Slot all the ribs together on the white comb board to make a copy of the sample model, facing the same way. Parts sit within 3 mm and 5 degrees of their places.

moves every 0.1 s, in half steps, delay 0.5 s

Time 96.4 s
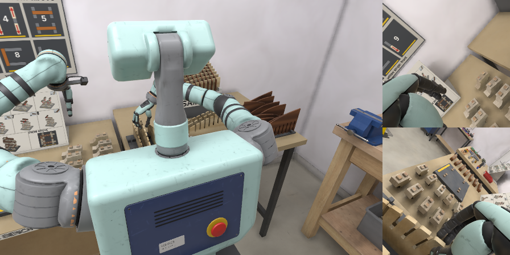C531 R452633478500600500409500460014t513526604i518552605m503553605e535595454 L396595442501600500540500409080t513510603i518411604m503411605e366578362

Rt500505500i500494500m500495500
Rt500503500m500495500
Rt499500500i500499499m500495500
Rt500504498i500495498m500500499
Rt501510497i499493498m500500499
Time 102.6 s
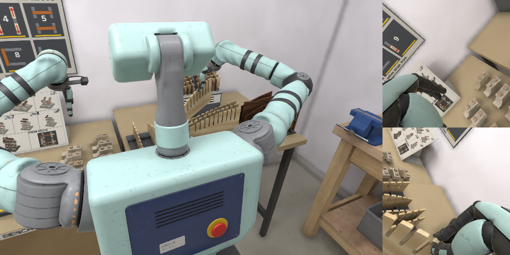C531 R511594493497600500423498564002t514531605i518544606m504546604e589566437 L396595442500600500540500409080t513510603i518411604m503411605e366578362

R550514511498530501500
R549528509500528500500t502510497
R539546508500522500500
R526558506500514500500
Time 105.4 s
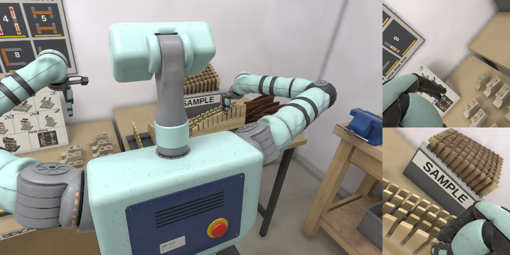C531 R542623501496600501473498596002t514530605i518544606m504545604e602568425 L396595442500600500540500409080t513510603i518411604m503411605e366578362

R496494505503496501500
R496494505503496501500
R496498505501496502500
R495494507
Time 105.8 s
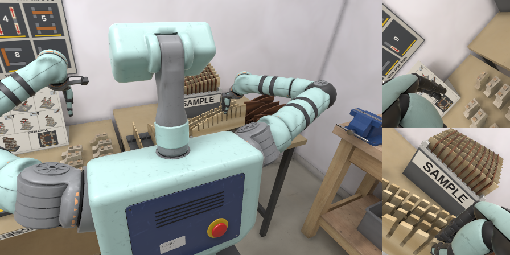C531 R542623501496600501473498596002t514531605i518544606m504545604e601568425 L396595442500600500540500409080t513510603i518411604m503411605e366578362

R494494506502498499500
R495494503502496499500
R497494502
hold
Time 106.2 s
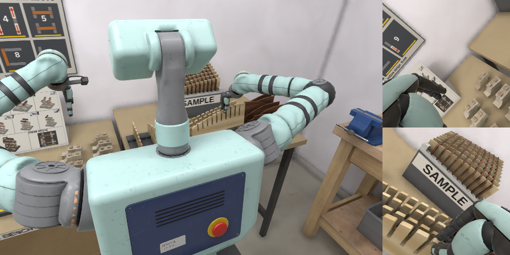C531 R542623503496600503471496596002t514531605i518544606m504545604e601568426 L396595442500600500540500409080t513510603i518411604m503411605e366578362

hold
hold
R501496497501500502500
hold
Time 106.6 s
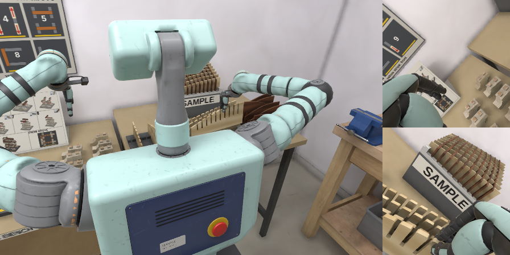C531 R540623505496600503469496595002t514531605i518544606m504545604e600568427 L396595442500600500540500409080t513510603i518411604m503411605e366578362

R498498497
hold
R498498497
hold
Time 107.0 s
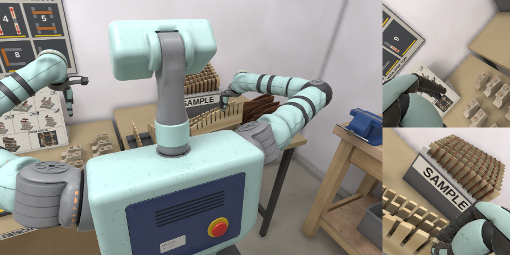C531 R540623505496600503468496595002t514531605i518544606m504546604e600569428 L396595442500600500540500409080t513510603i518411604m503411605e366578362

R500498496
R501500497
R501502497
R501502497
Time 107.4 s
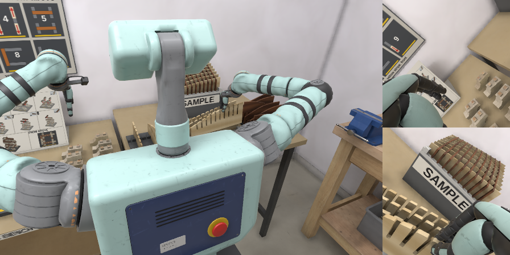C531 R540623505495600503468495595002t514531605i518544606m504546604e600569427 L396595442500600500540500409080t513510603i518411604m503411605e366578362

R499502498
R499502498
R501502497
R500504496
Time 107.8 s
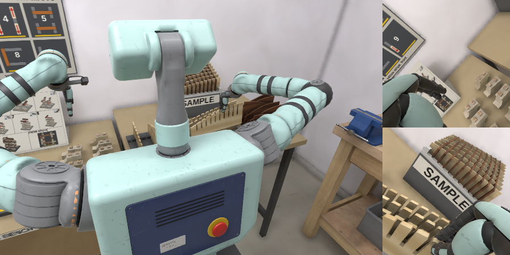C531 R540624505495600503468495595002t514531605i518544606m504546604e600569427 L396595442500600500540500409080t513510603i518411604m503411605e366578362

R500504496
R501502497
R499502498
R498502497
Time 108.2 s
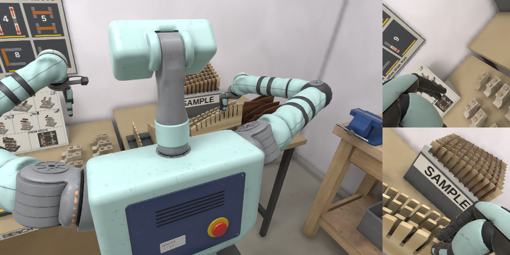C531 R540625505495600503468495595002t514531605i518544606m504546604e600569428 L396595442500600500540500409080t513510603i518411604m503411605e366578362

R500502496
R501502497
R499500498
R499498498
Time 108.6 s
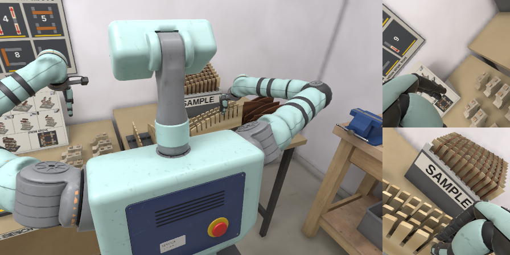C531 R540627505495600503468495595002t514531605i518544606m504546604e600570428 L396595442500600500540500409080t513510603i518411604m503411605e366578362

hold
hold
hold
hold
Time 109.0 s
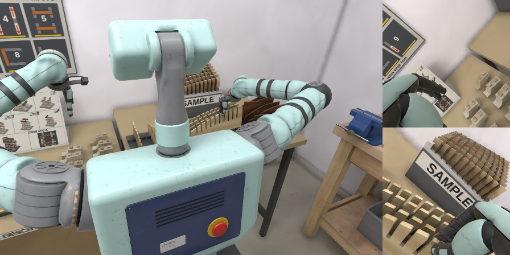C531 R540628505495600503468495595002t514531605i518544606m504546604e600570428 L396595442500600500540500409080t513510603i518411604m503411605e366578362

R500496496502498499500
R500494496
hold
R499496498
R501500497499500503500
R502500499
R502500499499500503500
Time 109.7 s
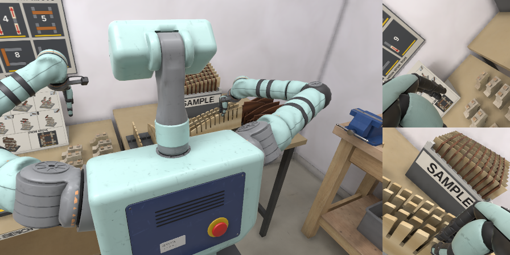C531 R540629505495600504468495595002t514531605i518544606m504546604e600570428 L396595442500600500540500409080t513510603i518411604m503411605e366578362

R501500497
R501500497499500503500
R501500497
R501500497499500503500
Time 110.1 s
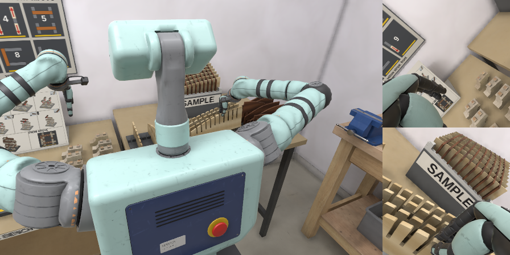C531 R540629505494600504468495594002t514531605i518544606m504546604e600570428 L396595442500600500540500409080t513510603i518411604m503411605e366578362

R502500499
R502500499499500503500
hold
R501498497
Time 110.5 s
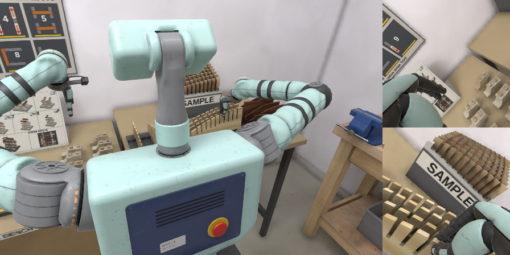C531 R541630505492600503468495594002t513531605i518544606m504546604e600571428 L396595442500600500540500409080t513510603i518411604m503411605e366578362

R501500497498500501500
R502500499499500503500
R502500499499500503500
hold
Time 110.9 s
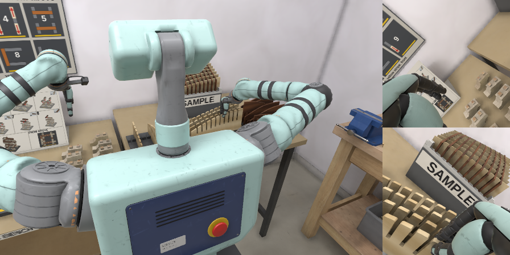C531 R541630505491600502468495595002t513531605i518544606m504546604e600571427 L396595442500600500540500409080t513510603i518411604m503411605e366578362

R501498497499500503500
R501500497
R502500499499500503500
R502500499
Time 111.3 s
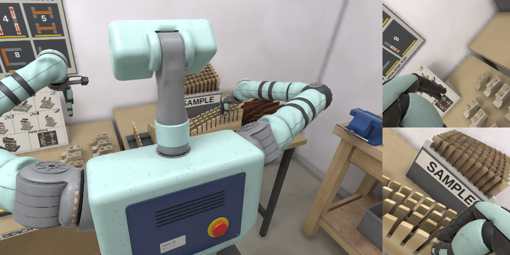C531 R542631506489599502468495595002t513531605i518544606m504546604e600571427 L396595442500600500540500409080t513510603i518411604m503411605e366578362

R502500499
R502500499499500503500t501511496m499499500
R502500499
hold
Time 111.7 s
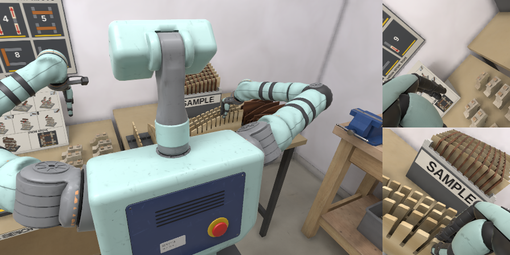C531 R542632506487599501468495595002t513531605i518544606m504546604e601571427 L396595442500600500540500409080t513510603i518411604m503411605e366578362

R499496498
hold
hold
hold
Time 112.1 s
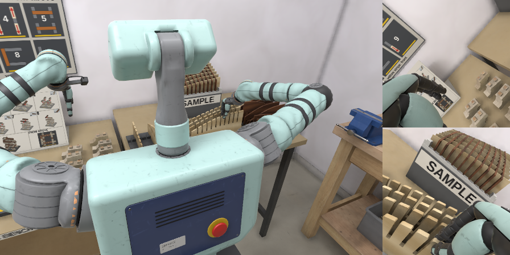C531 R542632506486599500468495595001t513531605i518544606m504545604e601571427 L396595441500600500540500409080t513510603i518411604m503411605e366578362

hold
hold
R499498498501500497500t501507498i500497499
Rt500502500i500499500
Rt500499500i500501500m500501500
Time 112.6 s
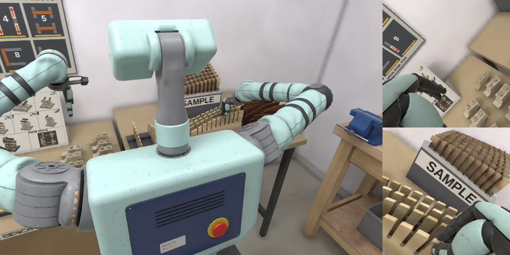C531 R542632506485599500468495595001t513531605i518544606m503545605e601571427 L396595442500600500540500409080t513510603i518411604m503411605e366578362

Rt500499500i500502501m500502500
Rt500499499i500503500m500503500
Rt500498499i500504500m500504500
Rt500496499i500507500m500508501
Ri500507500m500509502
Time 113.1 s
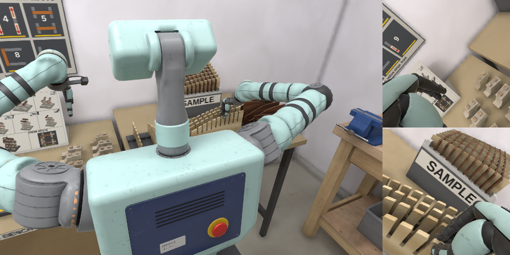C531 R542632506487599501468495595003t513529605i518544606m503545605e601571427 L396595442500600500540500409080t513510603i518411604m503411605e366578362

R500496500t500499500i500504499m500510502
Rt500502500m500511502
Rm500511503
R500496500m500511503
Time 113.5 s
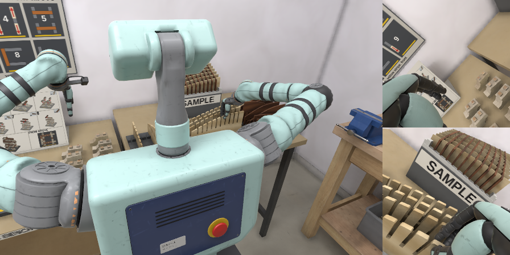C531 R543632506487599500468495595006t513527605i518547606m503545603e601571427 L396595442500600500540500409080t513510603i518411604m503411605e366578362

R500494500i500499500m500512504
R500492500
R502490499m499510503
R502490499
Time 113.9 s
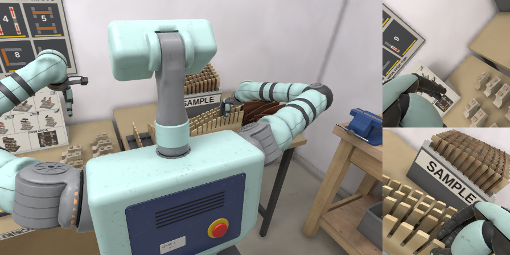C531 R543632505487599501468495595012t513526604i518552605m504548603e601571427 L396595441500600500540500409080t513510603i518411604m503411605e366578362

R502492499
Rm499503501
Rm499501501
hold
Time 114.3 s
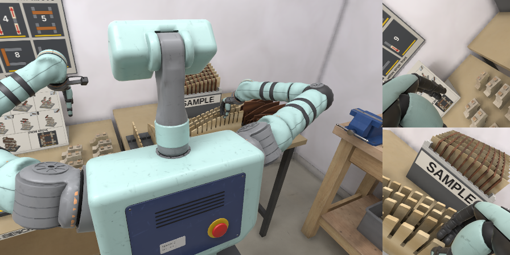C531 R542631505486599500468495595013t513527604i518551605m504553605e601571427 L396595442500600500540500409080t513510603i518411604m503411605e366578362

Rm500499500
R502496499m500498499
R499490498m500497499
R498480497m500496499
R494470494500496500500m500495499
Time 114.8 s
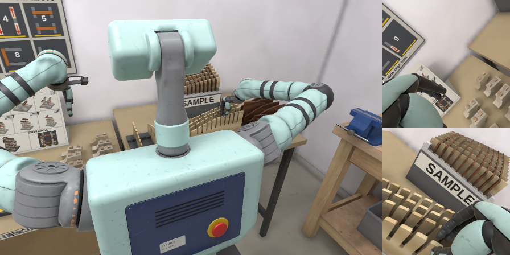C531 R542630505487599500468495595015t513527604i518551605m503558607e601570427 L396595442500600500540500409080t513510603i518411604m503411605e366578362

R487464494500492500500
R477470492502486499500
R469480490502480499500
R464490489502476499500
R459498489502472499500
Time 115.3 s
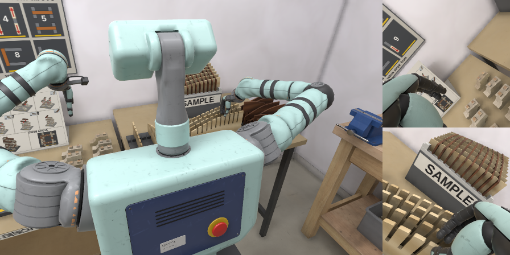C531 R542628505487599500468495595014t513527604i518551605m503555606e601570426 L396595442500600500540500409080t513510603i518411604m503411605e366578362

R454502487502468499500
R450502485504466500500
R450502485504466500500
R450502485502466499500
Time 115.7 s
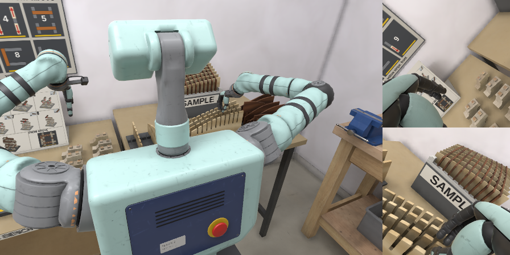C531 R538623504487599500458495591012t513527604i518551605m503552605e600569427 L396595442500600500540500409080t513510603i518411604m503411605e366578362

R450504485502464499500
R451504487503464498500
R453502486503466498500
R452502484502466499500
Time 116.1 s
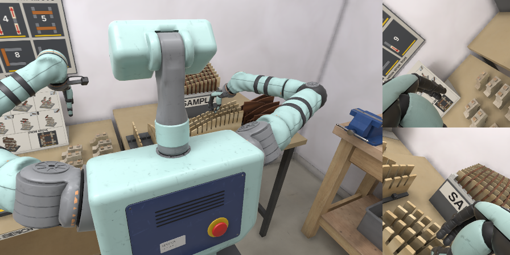C531 R528623502488599499438494578012t513527604i518551605m503552605e598572431 L396595442500600500540500409080t513510603i518411604m503411605e366578362

R452502484502466499500
R452502484503466498500
R450502485504466500500e460516527
R450504485504466500500
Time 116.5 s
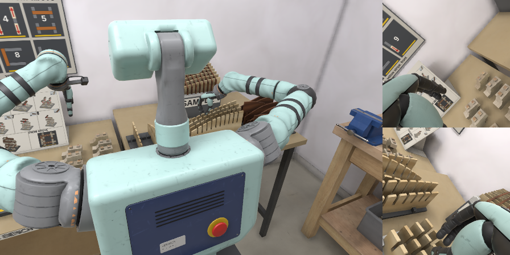C531 R517625499490600498419493558012t513527604i518551605m503552605e593577436 L396595442500600500540500409080t513510603i518411604m503411605e366578362

R451504487503466498500
R451502487502466499500
R452504484502466499500
R452502484503468498500
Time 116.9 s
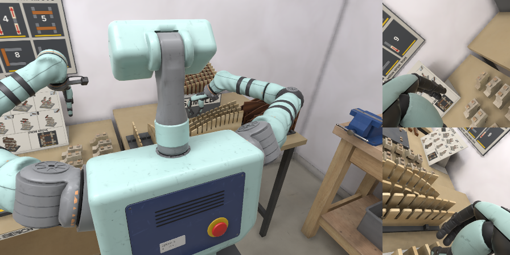C531 R506626496492600497406494535012t513527604i518551605m503552605e586581442 L396595442500600500540500409080t513510603i518411604m503411605e366578362

R454502485503470498500
R460504486503472498500
R468504488503476498500
R473504490502482499500
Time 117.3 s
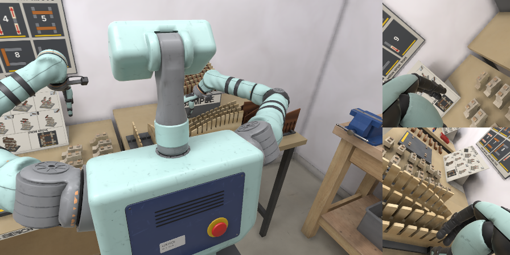C531 R495628494494600498401494508012t513527604i518551605m503552605e576585448 L396595442500600500540500409080t513510603i518411604m503411605e366578362

R480504493502486499500
R483504494503488501500
R488502495501492502500
R495498496500496500500
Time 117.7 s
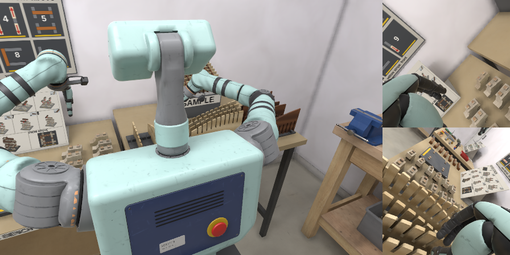C531 R485629491496600498401496484012t513527604i518551605m503552605e565588452 L396595442500600500540500409080t513510603i518411604m503411605e366578362

R498496497
hold
R501498497
hold
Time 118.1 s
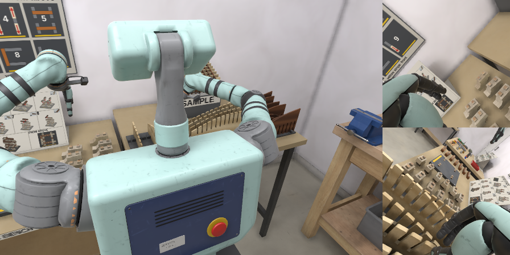C531 R480631490496600499404496472012t513527604i518551605m503552605e559590453 L396595442500600500540500409080t513510603i518411604m503411605e366578362

hold
hold
hold
R503498498
hold
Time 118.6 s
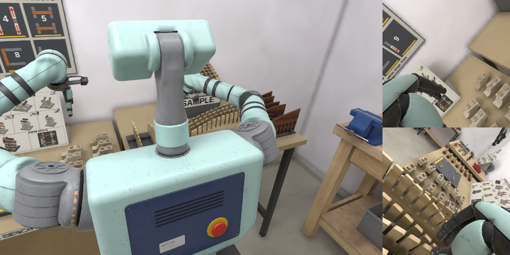C531 R479631490497600499405496470012t513527604i518551605m503552605e558590453 L396595442500600500540500409080t513510603i518411604m503411605e366578362

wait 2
R501500497500498500500
R501504497
R501508497501498502500
R501508497
R501508497
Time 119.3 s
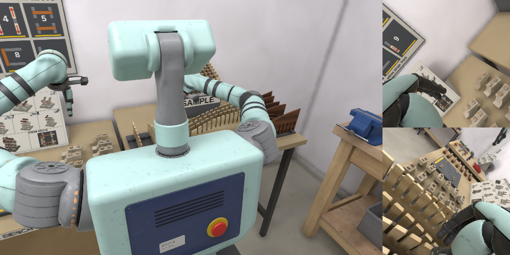C531 R479631490496600499405496470012t513527604i518551605m503552605e558590453 L396595442500600500540500409080t513510603i518411604m503411605e366578362

R501508497
R501508497
R502508496
R502508496
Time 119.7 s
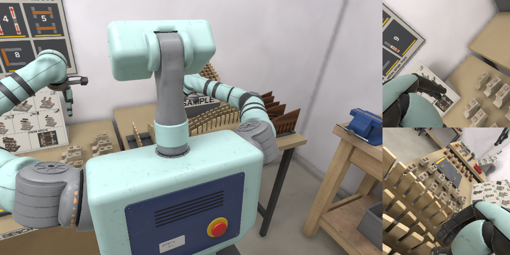C531 R479633490496600499405496469012t513527604i518551605m503552605e558591453 L396595442500600500540500409080t513510603i518411604m503411605e366578362

R502508499
R502504499
R501500497
hold
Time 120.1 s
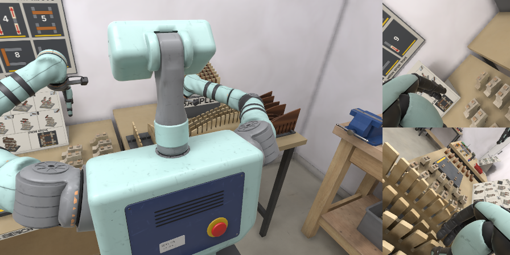C531 R479635490496600499405496469012t513527604i518551605m503552605e558593453 L396595442500600500540500409080t513510603i518411604m503411605e366578362

hold
Rt500502500i500498500m500497500
Rt500504500i500496500m500495500
Ri500496500m500495500
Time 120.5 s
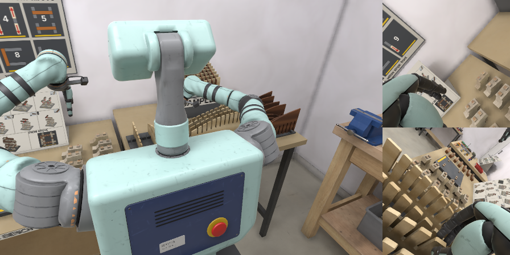C531 R479637490496600499405496469012t513527604i518551605m503552605e558594453 L396595442500600500540500409080t513510603i518411604m503411605e366578362

Rt500504500i500495500m500494500
Rt500504500i500495500m500494500
Rt500499500i500495500m500500499
Rt500504499i500499499m501499499
Rt501509497i499497498m501498498
Rt501511497m500497499
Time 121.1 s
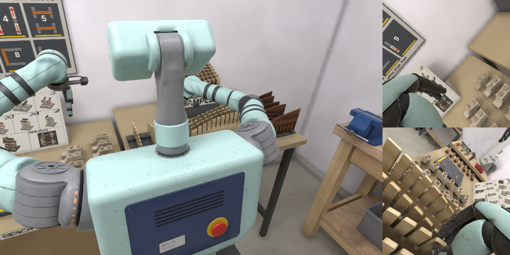C531 R479637490496600499405496469006t513530604i518548605m503548606e558594453 L396595442500600500540500409080t513510603i518411604m503411605e366578362

Ri499496498m500496498
Rt501508497i500495498
Rm500495498
hold
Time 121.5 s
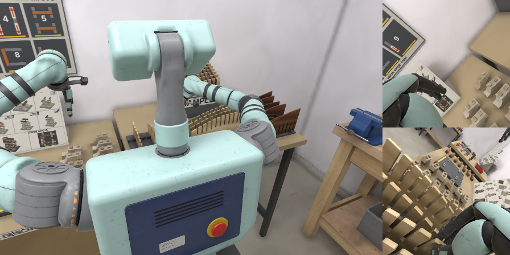C531 R479637490496600499405496469004t512529605i518544606m503546605e558594453 L396595442500600500540500409080t513510603i518411604m503411605e366578362

hold
R501494497
R501488497
R501482497
R499476498
R499468498
R501462497e497476502
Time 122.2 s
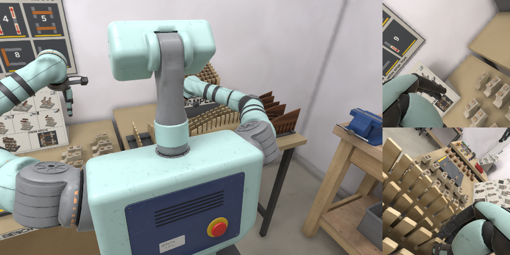C531 R479637490496600499405496469002t513531604i518545605m503545605e558594453 L396595442500600500540500409080t513510603i518411604m503411605e366578362

R503456498
R503450498
R502446496500502500500
R503440498
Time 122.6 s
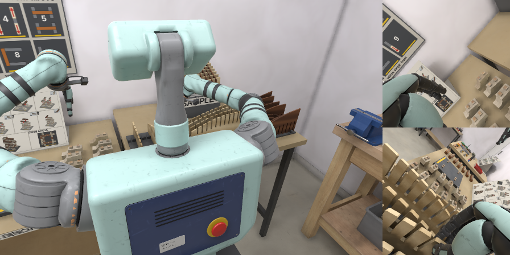C531 R479634490496600499405496469002t513531604i518545605m503545605e558593453 L396595442500600500540500409080t513510603i518411604m503411605e366578362

R503440498
R503444498
R505450497500502500500
R508456498500504500500
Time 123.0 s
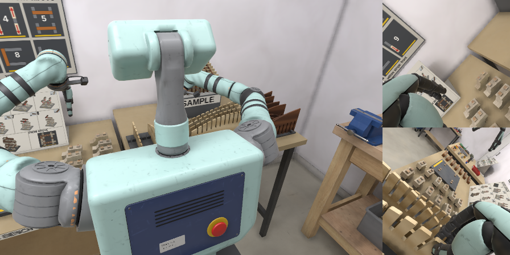C531 R479624490496600499405496469002t513531604i518545605m503545605e558587453 L396595442500600500540500409080t513510603i518411604m503411605e366578362

R511464498500506500500
R512472498500508500500
R512480498500510500500
R511488498500508500500
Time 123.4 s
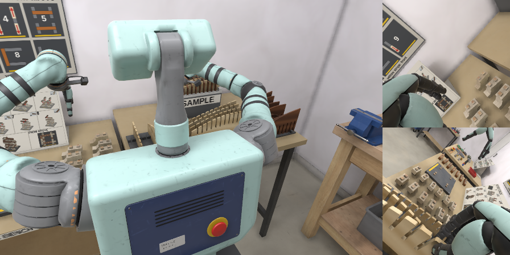C531 R480612490496600499405496470002t513531604i518545605m503545605e558581454 L396595442500600500540500409080t513510603i518411604m503411605e366578362

R508494498500504500500
R503496498
hold
hold
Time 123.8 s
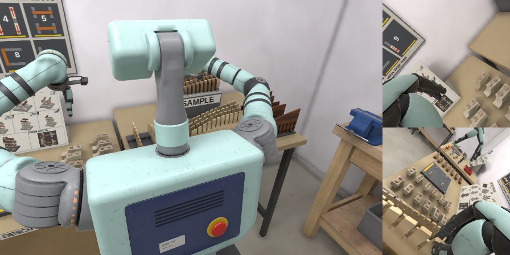C531 R482606490496600500403496475002t513531604i518545605m503545605e560577453 L396595442500600500540500409080t513510603i518411604m503411605e366578362

R503494498500502500500
R508492498500504500500
R511490498500506500500
R513488499500508500500
